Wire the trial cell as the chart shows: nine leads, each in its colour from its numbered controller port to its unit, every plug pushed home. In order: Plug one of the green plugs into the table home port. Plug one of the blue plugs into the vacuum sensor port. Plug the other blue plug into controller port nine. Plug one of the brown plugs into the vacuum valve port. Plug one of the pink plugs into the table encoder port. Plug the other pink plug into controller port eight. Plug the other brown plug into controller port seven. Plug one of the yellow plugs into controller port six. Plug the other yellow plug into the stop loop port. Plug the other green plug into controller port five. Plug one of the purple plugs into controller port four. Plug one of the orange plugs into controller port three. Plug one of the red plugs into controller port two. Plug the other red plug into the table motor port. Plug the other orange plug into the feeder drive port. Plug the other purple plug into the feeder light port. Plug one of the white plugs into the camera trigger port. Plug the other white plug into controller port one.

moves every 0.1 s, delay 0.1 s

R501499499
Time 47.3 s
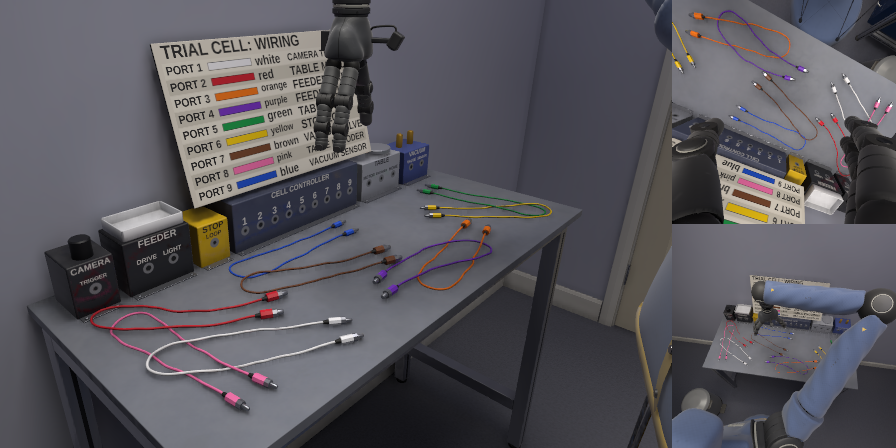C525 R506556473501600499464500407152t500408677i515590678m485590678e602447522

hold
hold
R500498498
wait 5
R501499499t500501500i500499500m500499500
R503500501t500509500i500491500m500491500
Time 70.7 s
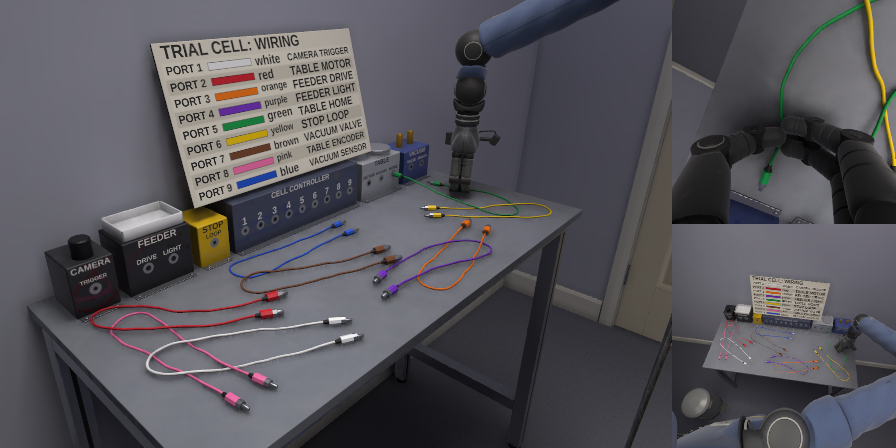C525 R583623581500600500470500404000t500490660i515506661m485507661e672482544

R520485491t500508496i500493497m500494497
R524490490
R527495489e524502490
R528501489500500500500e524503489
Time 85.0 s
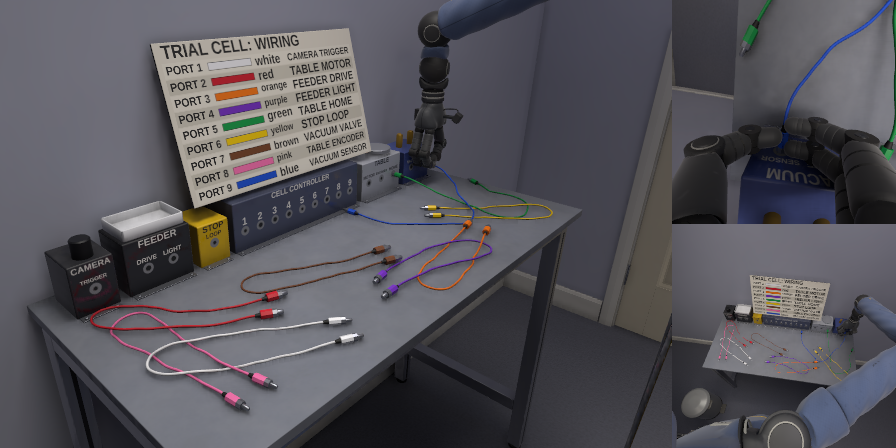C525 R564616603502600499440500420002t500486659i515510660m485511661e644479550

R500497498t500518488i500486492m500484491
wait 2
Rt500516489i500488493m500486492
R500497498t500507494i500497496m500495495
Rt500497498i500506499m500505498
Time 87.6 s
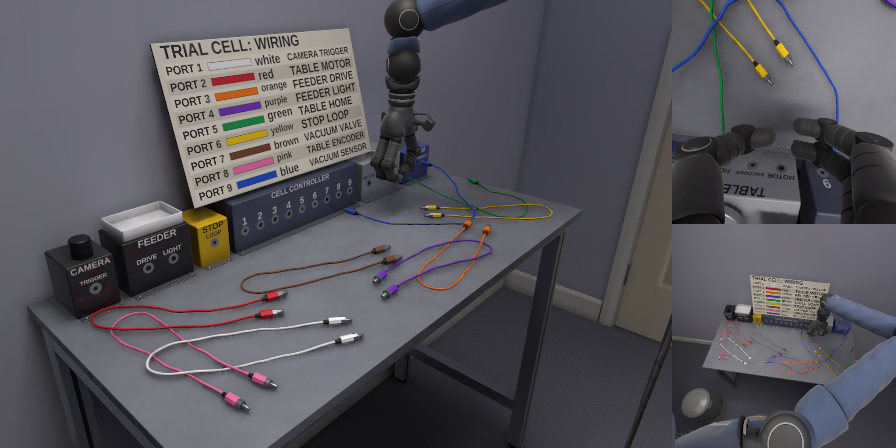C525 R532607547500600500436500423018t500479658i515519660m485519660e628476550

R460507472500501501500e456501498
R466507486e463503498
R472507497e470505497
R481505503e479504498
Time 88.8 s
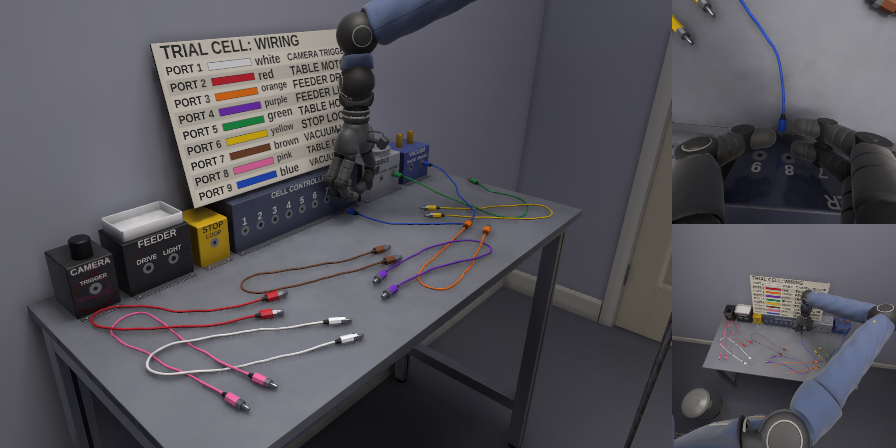C525 R510616540500600500435500424017t500480658i515519660m485519660e606478548

R500519500
R500515500
R500510499
R501506498
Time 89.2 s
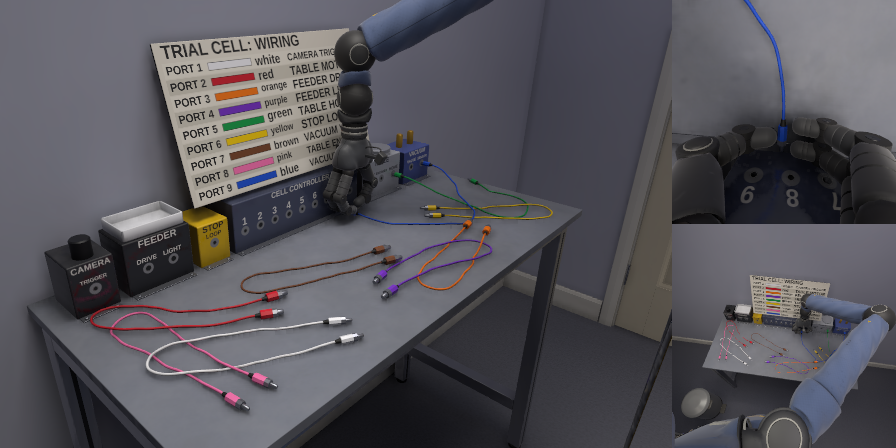C525 R510624540500600500434500425016t500480658i515519660m485519660e604482547

R500503498
R500501499
hold
R501499499
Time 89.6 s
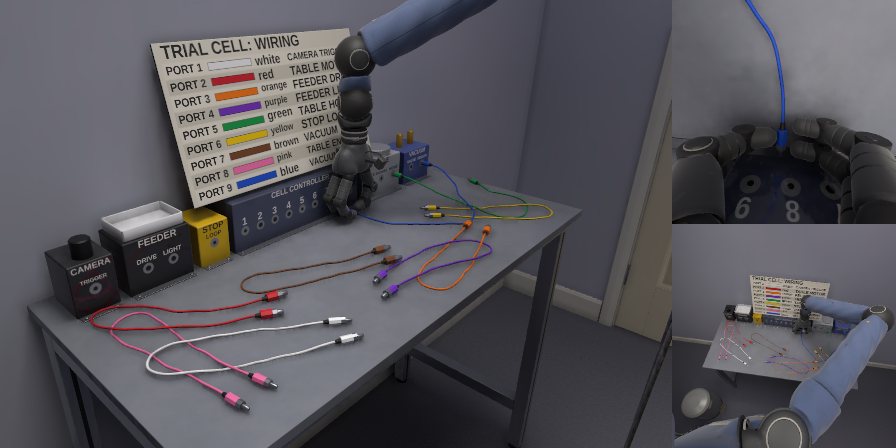C525 R510626540500600500434500424016t500480658i515519660m485519660e603483547

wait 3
R502498498t500504500i500495500m500496500
R503498497e499500500
R503498497t500504500m500496500e499500500
Rt500504500i500495500m500496500e497500499
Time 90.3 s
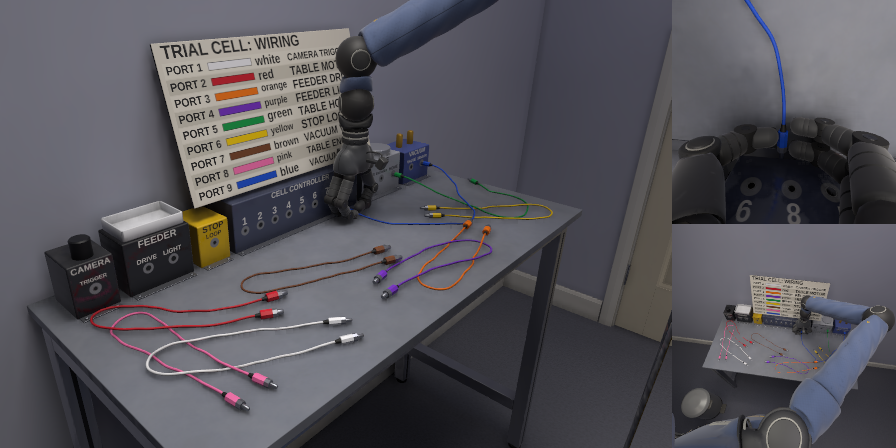C525 R511626540500600500435500424010t500483658i515515660m485516660e604482547

Ri500495500m500496500
Rt500503500m500495500
Rt500499500i500500501m500500501
Rt500503498i500498499m500498499
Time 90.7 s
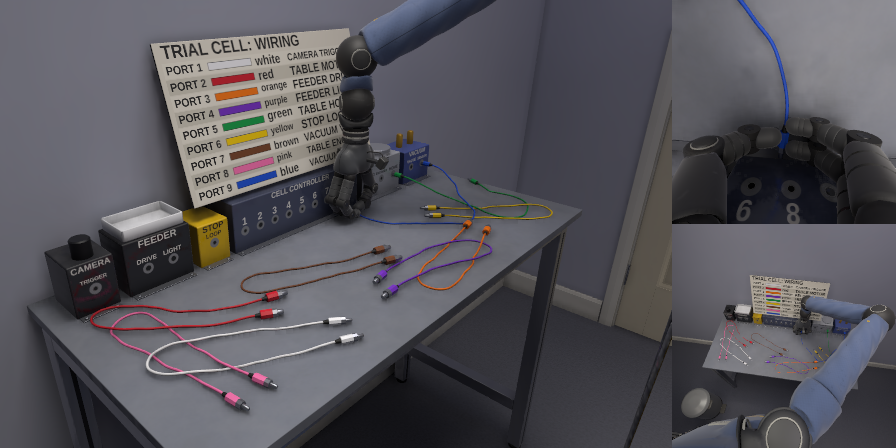C525 R511625539500600500434500424004t500485659i515511660m485512660e604482547

hold
R501499499
R501498499i500497499m500497499
R502496498t500504499
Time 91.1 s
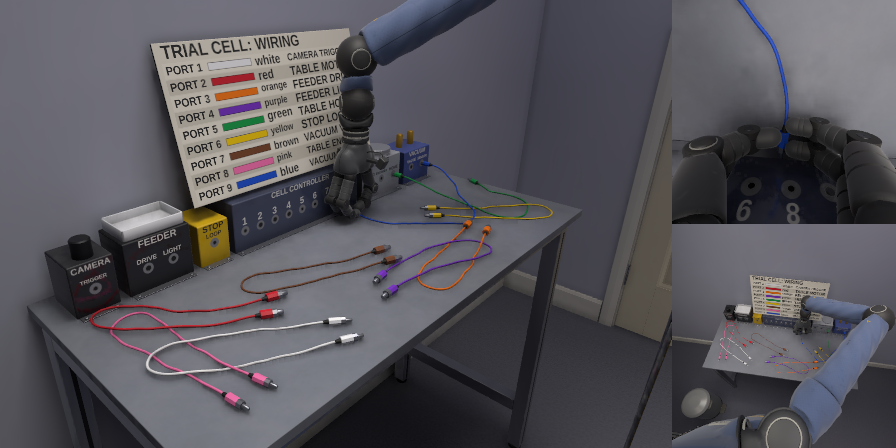C525 R511625540500600500434500424004t500485658i515511660m485512660e604482547

R505490495t500504498
R510483491t500505497i500496498m500496498
R516475489500501500500
R520470489500502500500t500506497i500495498m500495498
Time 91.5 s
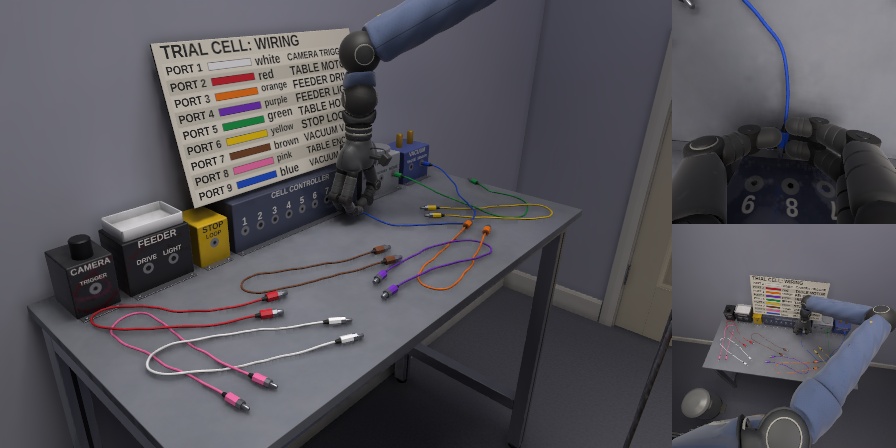C525 R514621537499600500434500425003t500486659i515511660m485513660e610479548

R519476495500502500500
R514485503500502499500t500507496i500494497m500494497
R504496510
R496505513500501499500t500508495i500494496m500493496
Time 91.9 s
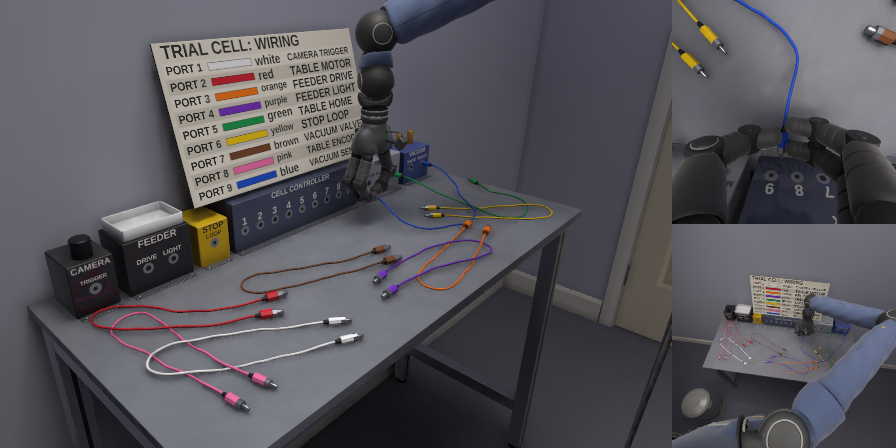C525 R521612537499600500432500426003t500486659i515510660m485512660e617477549

R492507512
R492503509
R495500506t500510495i500493496m500492496
R497498503e495499500
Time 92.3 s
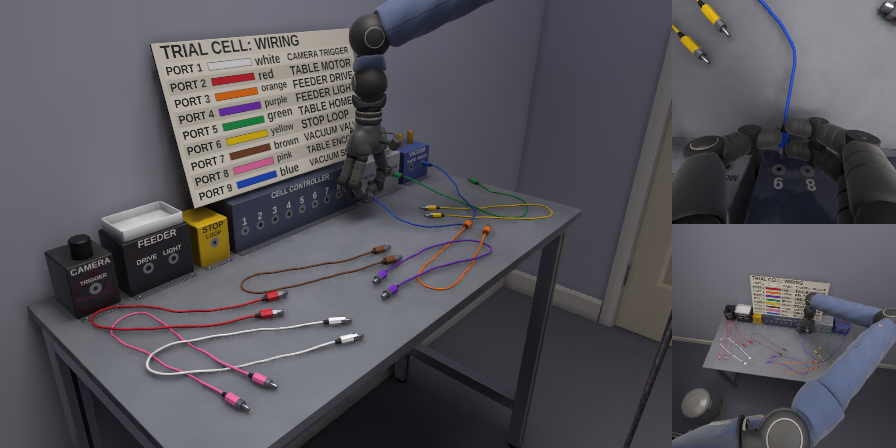C525 R517615542500600500432500427003t500486659i515510660m485512660e613478549

R498498500e495500500
R499498500t500511493i500491495m500490495e496502500
R500498500500500500500e497499499
Re498501499
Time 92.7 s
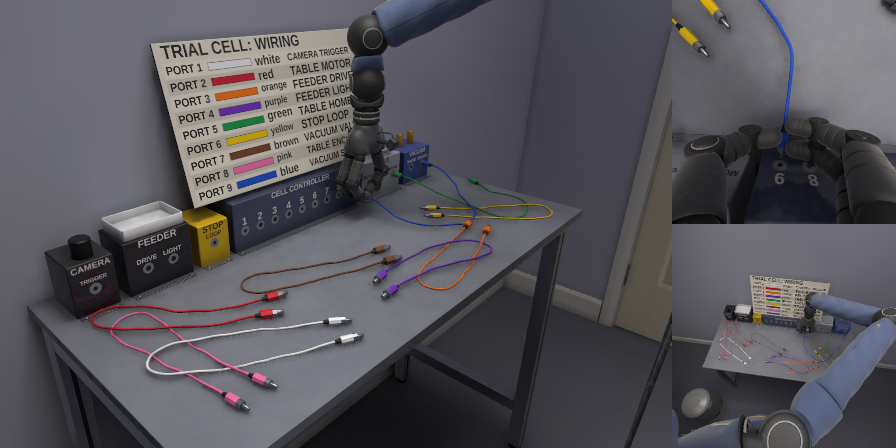C525 R517615543500600500432500427003t500486659i515510660m485513660e613477549

R501499498t500512492i500490494m500489494
hold
hold
Rt500514491i500489494m500488494
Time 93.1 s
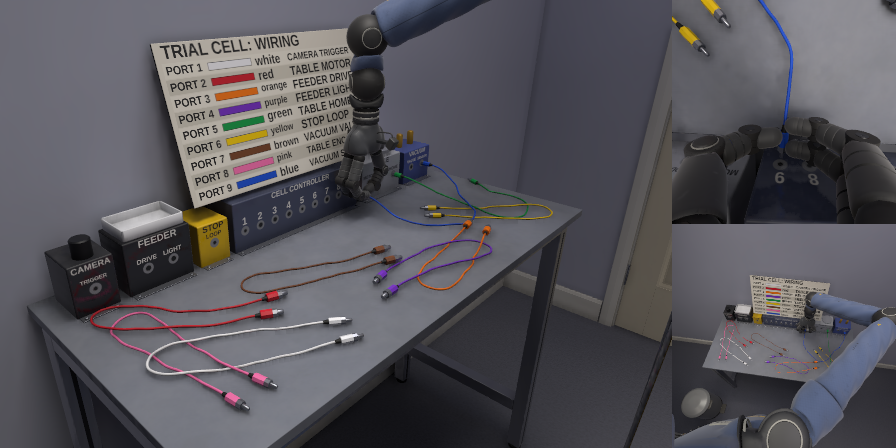C525 R517615543500600500432500427003t500486659i515510660m485513660e613478549

R500498500500499501500
R500499501501497501500
R500499502501497501500t500515490i500488493m500486493
R498499502
R497498503t500516489i500487492m500486492
